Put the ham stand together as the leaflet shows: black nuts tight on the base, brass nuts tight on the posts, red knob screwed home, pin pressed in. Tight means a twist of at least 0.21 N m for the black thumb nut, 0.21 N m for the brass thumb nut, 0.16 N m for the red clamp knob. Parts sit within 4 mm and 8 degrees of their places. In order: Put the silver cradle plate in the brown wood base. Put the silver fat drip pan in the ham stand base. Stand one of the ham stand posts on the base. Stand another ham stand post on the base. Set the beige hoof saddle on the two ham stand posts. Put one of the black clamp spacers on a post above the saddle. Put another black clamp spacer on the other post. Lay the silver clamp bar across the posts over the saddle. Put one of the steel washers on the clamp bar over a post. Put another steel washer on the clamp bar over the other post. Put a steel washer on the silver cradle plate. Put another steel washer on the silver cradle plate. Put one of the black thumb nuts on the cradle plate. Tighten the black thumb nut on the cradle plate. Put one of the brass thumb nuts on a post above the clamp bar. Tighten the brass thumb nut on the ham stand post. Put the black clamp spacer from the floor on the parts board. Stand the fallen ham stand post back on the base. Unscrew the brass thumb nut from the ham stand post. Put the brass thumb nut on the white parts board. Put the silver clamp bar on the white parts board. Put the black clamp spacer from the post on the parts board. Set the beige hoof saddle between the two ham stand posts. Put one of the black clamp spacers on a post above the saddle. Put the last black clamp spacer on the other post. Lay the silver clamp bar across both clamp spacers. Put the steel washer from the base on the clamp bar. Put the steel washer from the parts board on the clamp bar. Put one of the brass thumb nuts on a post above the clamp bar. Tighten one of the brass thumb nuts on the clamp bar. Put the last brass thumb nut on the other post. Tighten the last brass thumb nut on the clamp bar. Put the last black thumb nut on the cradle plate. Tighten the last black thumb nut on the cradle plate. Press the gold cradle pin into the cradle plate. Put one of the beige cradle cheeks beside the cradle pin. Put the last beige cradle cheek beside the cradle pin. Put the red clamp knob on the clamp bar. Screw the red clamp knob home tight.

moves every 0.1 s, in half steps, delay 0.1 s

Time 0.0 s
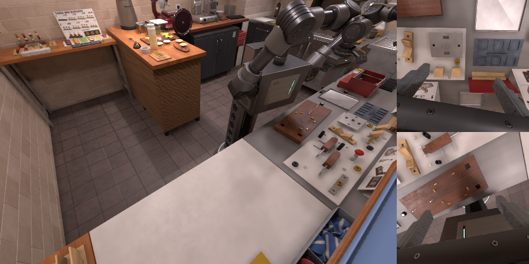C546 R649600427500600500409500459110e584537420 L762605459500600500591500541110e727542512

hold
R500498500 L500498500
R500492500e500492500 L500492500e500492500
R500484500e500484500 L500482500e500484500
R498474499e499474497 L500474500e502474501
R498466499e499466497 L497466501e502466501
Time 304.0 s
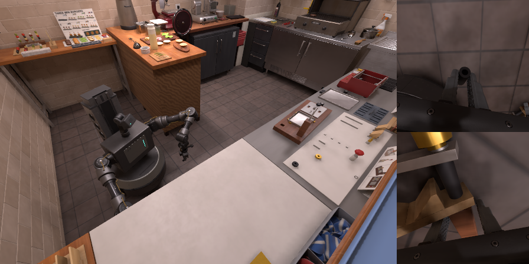C546 R450894350537593492521500598046e377789347 L468828480500600500536500407016e485732532

R500498500500500500460
R500500500500500500460e507494503
R500500500499500502490e509494504
R500500500497500501490
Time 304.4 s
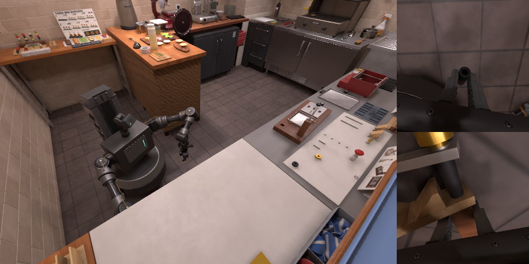C546 R450894350537593493520499598032e378789347 L468828480500600500536500407016e485732532

R500500500498500499490
hold
hold
R500500500499502502500
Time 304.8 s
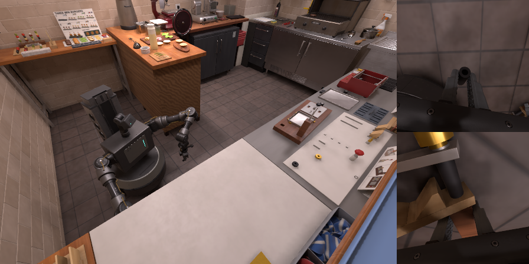C546 R450894350537593493520500598032e378788347 L468828480500600500536500407016e485732532

hold
hold
R500494500
R500488500
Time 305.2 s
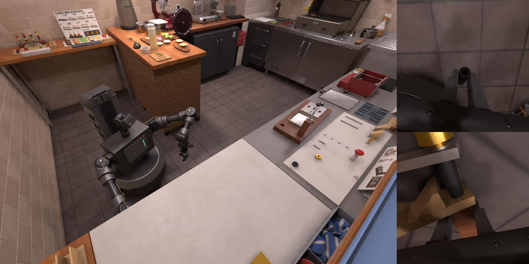C546 R450894350537593492521500598032e378788347 L468828480500600500536500407016e485732532

R501482498
R501478498
R501480498
R500478500
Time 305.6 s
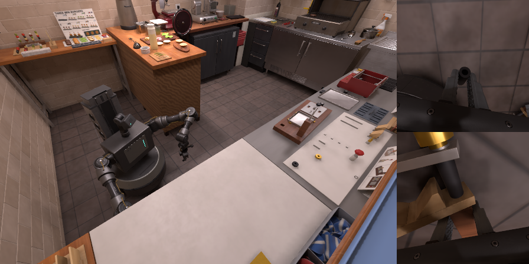C546 R450891350537593492521500598032e378787347 L468828480500600500536500407016e485732532

R500478500
R500480500
hold
R498492499
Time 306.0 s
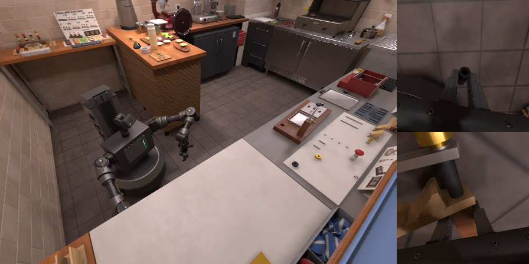C546 R450888350537593492521500598032e377784345 L468828480500600500536500407016e485732532

R498496499
hold
hold
R497482501500502506500
R497466501500504511500
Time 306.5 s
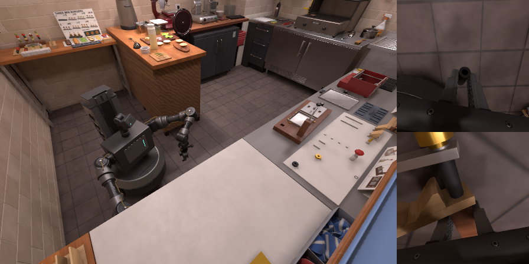C546 R450888350537593492521500598032e377784345 L468828480500600500536500407016e485732532

R497450501502508516500
R497450503503510519500
R495448507505514519500
R491448511506518522500
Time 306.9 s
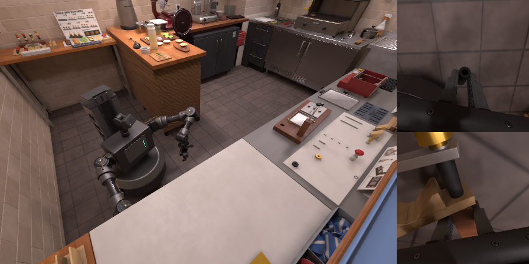C546 R449881351529596492526500597032e380778346 L468828480500600500536500407016e485732532

R488446519508526527500
R487446525511530531500
R486448529513534531500
R484450533515534532500
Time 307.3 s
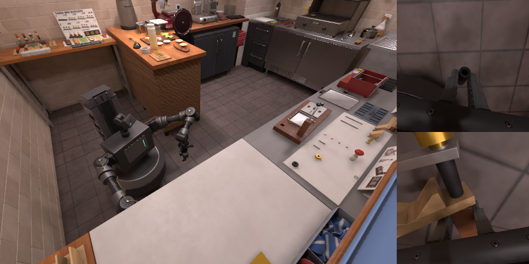C546 R447871354512599495541500591032e386772350 L468828480500600500536500407016e485732532

R486450535518536531500
R487450536520536530500
R487452536522536526500e535476540
R487454538522536524500e533470535
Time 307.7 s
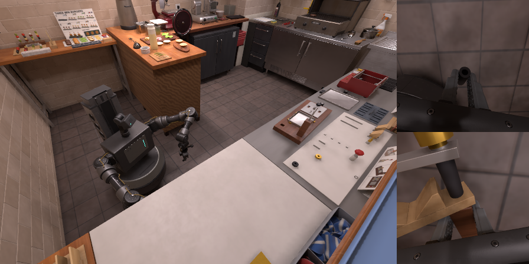C546 R445862360493600506561500579032e394768357 L468828480500600500536500407016e485732532

R487454536521538524500e523468527
R489456537521538522500e516476519 Le501498498
R491458537523538518500e507482509
R492456536524540514500e496482494
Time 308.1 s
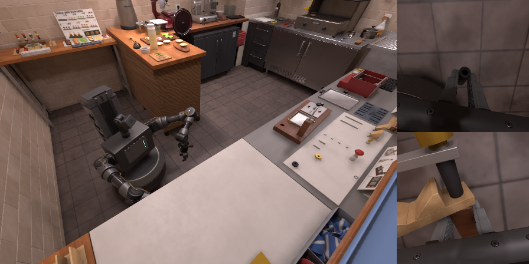C546 R442854367482596523579501561032e398763363 L468828480500600500536500407016e484732533

R492464536524540514500e486488481
R492462536525542513500e474488468
R494464536526542511500e464498457
R495462533526542506500e450504447
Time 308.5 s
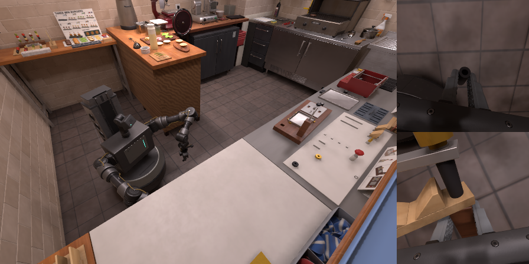C546 R441847374482589542593501537032e395761359 L468828480500600500536500407016e484732532

R495468533526542506500e440512441
R497464533524542504500e429520436 Le503498497
R498466536525544502500e421534439
R500464532524544499500
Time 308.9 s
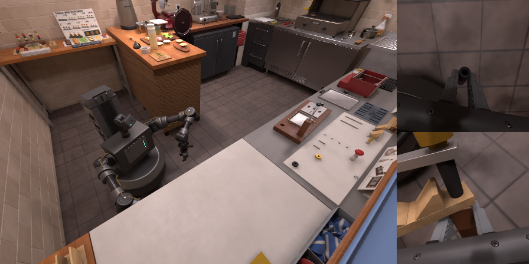C546 R441841380494581559600501509032e384763348 L468828480500600500536500407016e484732533

R499470530524544499500
R501470529523544497500
R502468527522544494500
R502468527521544491500
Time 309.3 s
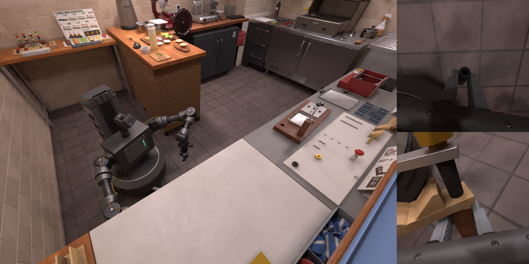C546 R441835386514571569598501479032e369772338 L468828480500600500536500407016e485732532

R502468527521544491500
R502468527520544489500
R503468525518544488500
R503468523519544486500
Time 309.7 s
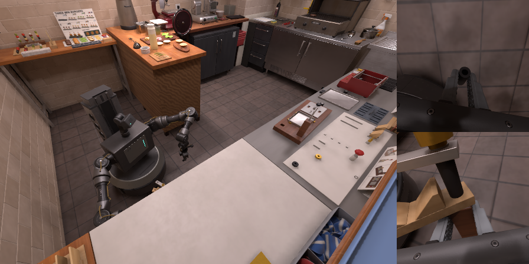C546 R441830392538562569587501451032e353782332 L468828480500600500536500407016e485732532

R503468523517544485500
R502468522518544483500
R500466522516544483500
R499470517513540484500
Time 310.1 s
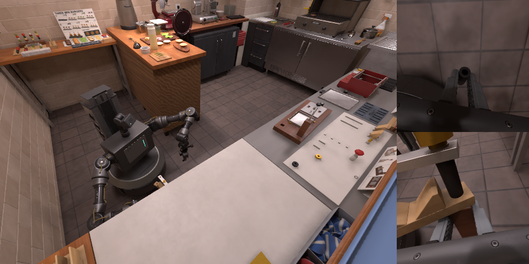C546 R442824396563551559569500428032e341790331 L468828480500600500536500407016e485732532

R499476513509530489500
R501484509506520492500
R500490506504510495500
hold
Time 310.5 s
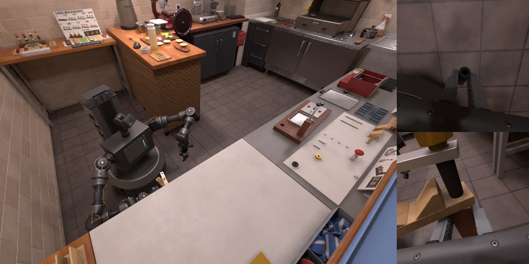C546 R442820399578542547552500414032e335796332 L468828480500600500536500407016e485732532

hold
R500498500501500498500
hold
R500498500503500499500
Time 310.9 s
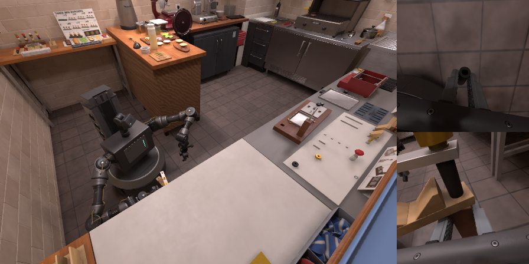C546 R442820399579540546550500414032e335797333 L468828480500600500536500407016e485732532

hold
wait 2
R500494500 L500496500
R500488500e500492500 L500490500e500492500
R500480500e499482502 L500482500e500482500
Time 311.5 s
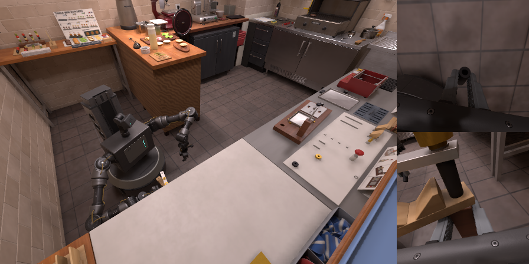C546 R442820399579540546550500414032e334797333 L468828480500600500536500407016e485732532

R500472500e497474501 L500474500e501474498
R500466500e498468499 L500468500e500468500
R500460500e498462499 L500462500e500464500
R498454499e498456499 L500456500e500458500
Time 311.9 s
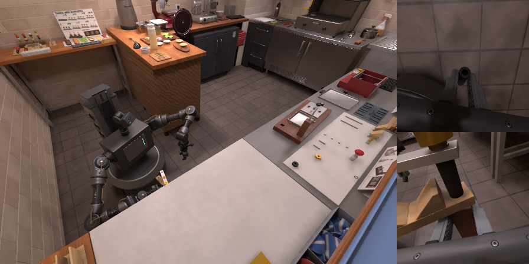C546 R442815399579540546550500414032e334793333 L468823480500600500536500407016e485727532

R498446499e498450499 L500448500e499450502
R499440502e501448498 L500444500e497446503
R499442502e503450499 L500446500e498448504
R500446500e501452498 L500448500e499452502
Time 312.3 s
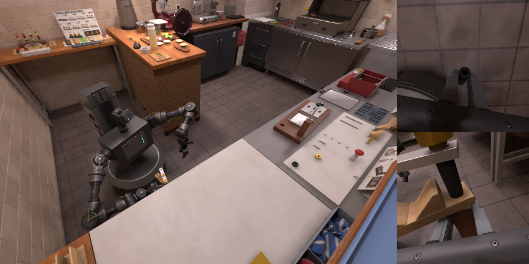C546 R442805399579540546550500414032e334784333 L468813480500600500536500407016e485718532

R500452500e498454499 L500452500e500454500
R500454500e498454499 L500454500e500454500
R499454502e498454499 L499456502e500456500
R498456499e498456499 L500458500e500458500
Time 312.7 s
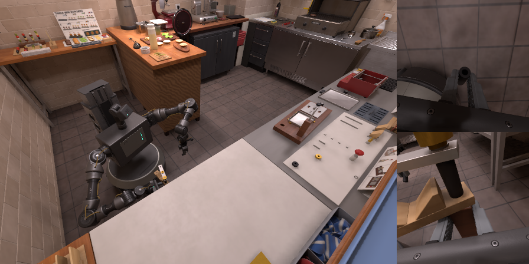C546 R442796399579540546550500414032e335774332 L468804480500600500536500407016e484708533

R498456499e498458499 L500458500e500458500
R498458499e498458499 L500458500e500458500
R500456500e500458500 L500458500e500458500
R500454500e500458500 L500458500e500458500
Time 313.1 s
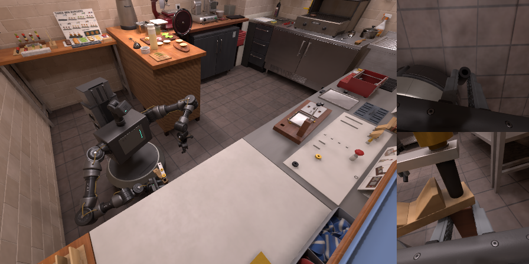C546 R442788399579540546550500414032e335766332 L468796480500600500536500407016e484700533

R500454500e500458500 L500458500e500458500
R499458502e499460502 L498460499e501460498
R499454502e500456500 L497454501e500456500
R500454500e500454500 L499454502e500456500
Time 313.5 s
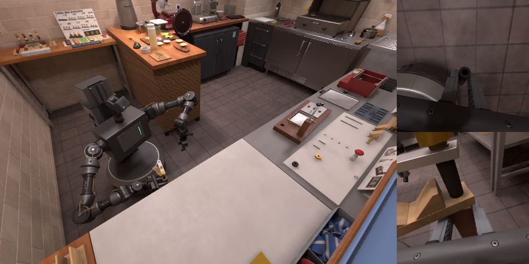C546 R442779399579540546550500414032e335758332 L468788480500600500536500407016e484692533

R500452500e498454499 L500454500e499454502
R498454499e498456499 L500456500e500456500
R498458499e497458501 L500458500e501458498
R500452500e498454499 L500454500e500456500
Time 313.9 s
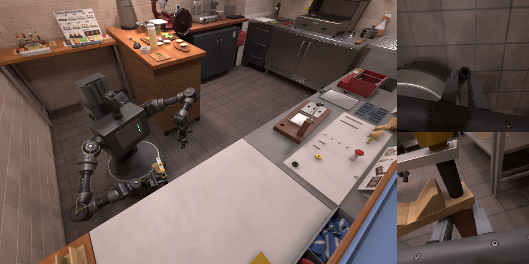C546 R442771399579540546550500414032e335749332 L468779480500600500536500407016e484683533

R500452500e500454500 L500454500e500456500
R499452502e500456500 L500454500e500456500
R497454501e497456501 L500456500e500456500
R500450500e500454500 L500452500e500452500
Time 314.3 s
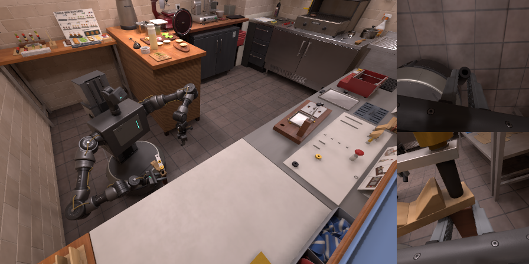C546 R442762399579540546550500414032e335741332 L468770480500600500536500407016e485675533

R500450500e500452500 L500454500e500454500
R500454500e500454500 L499456502e500454500
R497454501e498454499 L499456502e500456500
R500454500e498456499 L500454500e500456500
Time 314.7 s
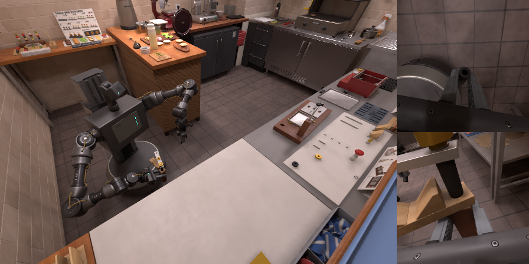C546 R442753399579540546550500414032e335732332 L468761480500600500536500407016e485666533

R500450500e500454500 L500452500e500454500
R500452500e500454500 L500454500e500454500
R498452499e498454499 L500454500e500454500
R497454501e498456499 L498456499e500456500
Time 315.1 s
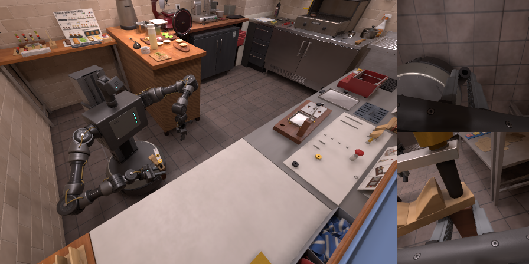C546 R442744399579540546550500414032e335723332 L468752480500600500536500407016e485657533

R500454500e500458500 L500456500e500458500
R500456500e500458500 L500458500e500458500
R500456500e500458500 L499458502e500458500
R499456502e497458501 L499458502e500458500
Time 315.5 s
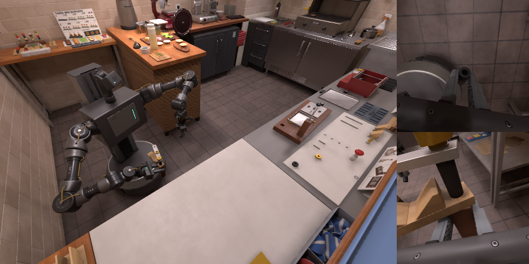C546 R442736399579540546550500414032e335715332 L468744480500600500536500407016e484649533

R499454502e497456501 L500456500e500456500
R500452500e498454499 L500454500e500454500
R498452499e498454499 L500454500e500454500
R498458499e497458501 L498460499e501458498
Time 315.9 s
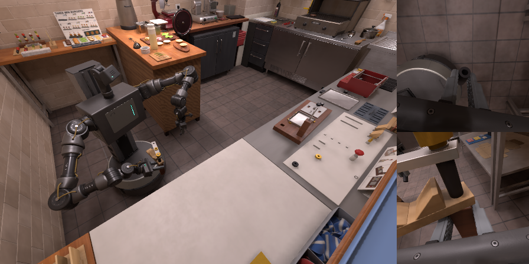C546 R442728399579540546550500414032e335706333 L468736480500600500536500407016e485640533

R497464501e497462503 L498466499e503464497
R500474500e497470501 L500476500e503472497
R500480500e499480502 L499482502e502480501
R500488500e500490500 L499490502
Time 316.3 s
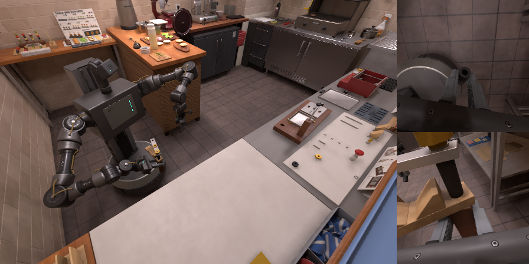C546 R442721399579540546550500414032e334699333 L468729480500600500536500407016e485633532

hold
hold
hold
hold
R499490502e500492500 L500492500e500494500
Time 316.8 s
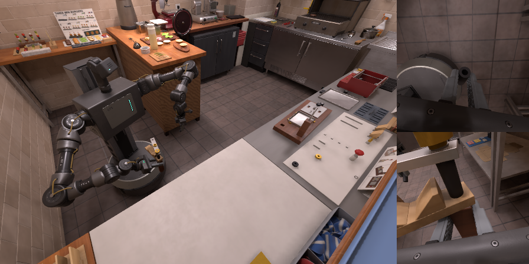C546 R442720399579540546550500414032e334698333 L468728480500600500536500407016e485632532

R499484502e500486500 L500486500e500486500
R500476500e500478500 L500478500e500478500
R498470499e498472499 L497472501e500472500
R498462499e498464499 L497464501e500464500
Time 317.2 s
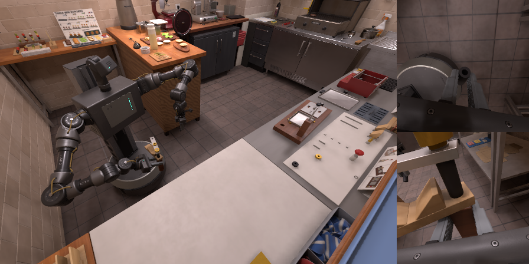C546 R442717399579540546550500414032e334695333 L468725480500600500536500407016e485630532

R497454501e498458499 L499456502e500458500
R499448502e500452500 L500452500e499454502
R500444500e501448498 L500446500e499450502
R500440500e501446498 L500442500e497446501
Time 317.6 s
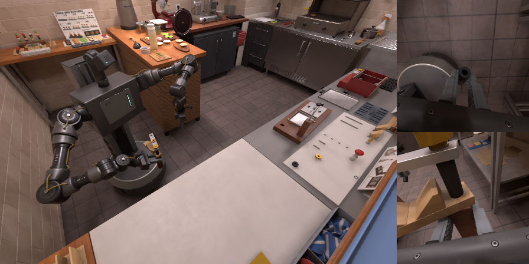C546 R442708399579540546550500414032e334688333 L468716480500600500536500407016e485622532

R498444499e501448498 L500444500e497446501
R499448502e500452500 L500450500e499452502
R499452502e500452500 L500452500e500454500
R499450502e500452500 L500452500e500452500
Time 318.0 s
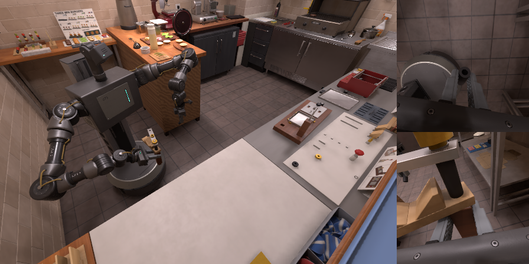C546 R442698399579540546550500414032e335678332 L468706480500600500536500407016e485612533

R498450499e498452499 L499452502e500452500
R498450499e498454499 L497452501e500452500
R498452499e498454499 L500454500e500454500
R499454502e500456500 L500456500e500456500
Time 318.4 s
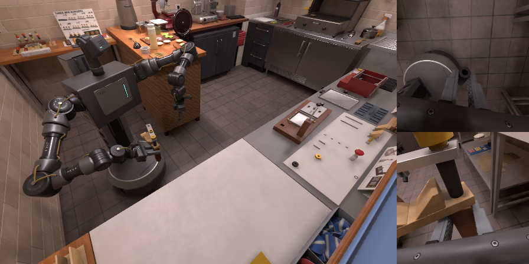C546 R442689399579540546550500414032e335668332 L468697480500600500536500407016e485602533

R499456502e500456500 L500458500e500458500
R500456500e500458500 L499456502e500458500
R500454500e498458499 L500456500e500458500
R498454499e498456499 L500456500e500456500
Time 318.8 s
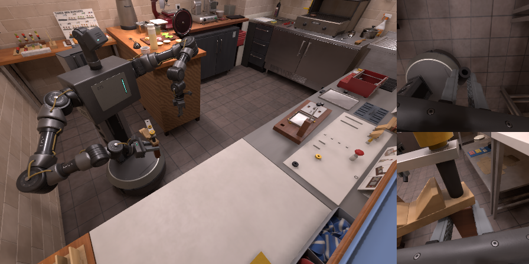C546 R442680399579540546550500414032e335660332 L468688480500600500536500407016e484594533

R499454502e500456500 L498456499e500456500
R499454502e500456500 L499456502e500456500
R499452502e500456500 L499454502e500456500
R498452499e498456499 L499456502e500456500
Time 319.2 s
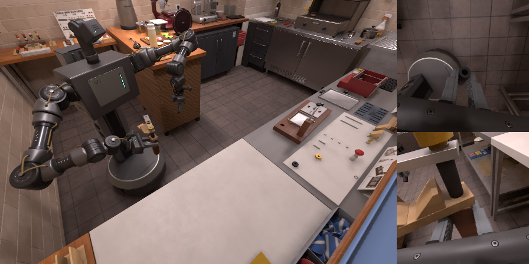C546 R442672399579540546550500414032e335651332 L468680480500600500536500407016e484585533

R498454499e498456499 L498456499e500456500
R498458499e498458499 L498458499e501458498
R499458502e500458500 L500458500e500458500
R500454500e500458500 L500458500e500458500
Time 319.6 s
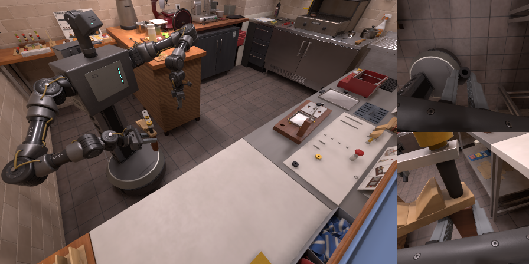C546 R442664399579540546550500414032e335643332 L468671480500600500536500407016e484577533

R499452502e500456500 L500456500e500458500
R499454502e498456499 L499456502e500458500
R497456501e497456501 L499456502e500456500
R498452499e498454499 L499454502e500454500
